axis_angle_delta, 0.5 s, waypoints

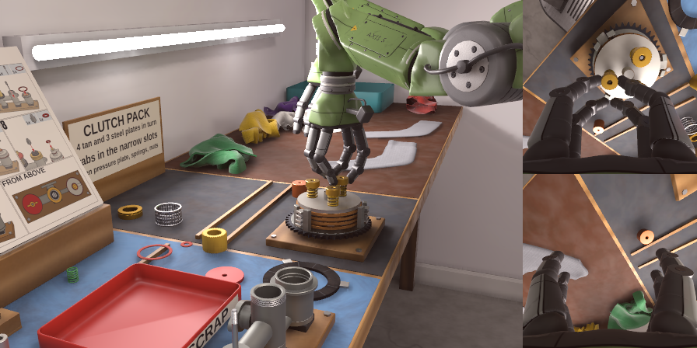R 415 -336 141, 0 0 -100, 63 78 0, 126, tips 18 -74 147, 18 74 146, -18 74 146, -18 -74 147. L 365 -93 103, -1 0 -100, 75 66 -1, 19, tips 18 17 147, 18 -18 147, -18 -9 144, -18 9 144. Base. Camera 247 833 391, 25 -92 -29, -96 -26 -1

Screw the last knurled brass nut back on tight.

right position: 0.0 0.0 0.0; thumb: 0.0 0.0 0.0; index: 0.0 0.0 0.0; middle: 0.0 -0.1 0.1; ring: 0.0 0.0 0.0
left position: -1.9 -0.3 0.0; rotation: 0.00 0.00 -1.00 64.9; gripper: 0.3; thumb: 0.0 -1.5 -0.7; index: 0.0 2.2 -1.0; middle: 0.0 1.3 -0.7; ring: 0.0 -1.3 -0.7
base: 0.0 0.0 0.0
